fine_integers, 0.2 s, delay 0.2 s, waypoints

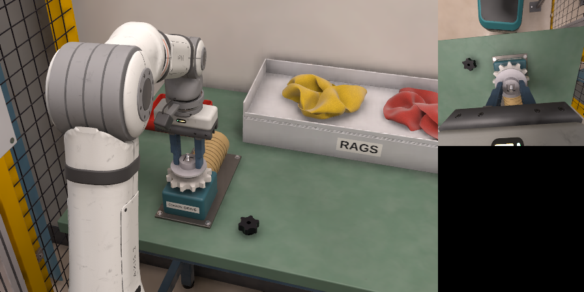R 515 133 973, 0 1 -100, -16 99 1, 35. Camera -199 -291 1612, 72 36 -59, 44 -90 -2
51479,13338,97317,2441,-31303,-90,3465

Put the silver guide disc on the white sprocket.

51527,13332,97283,2672,-31329,-73,4765
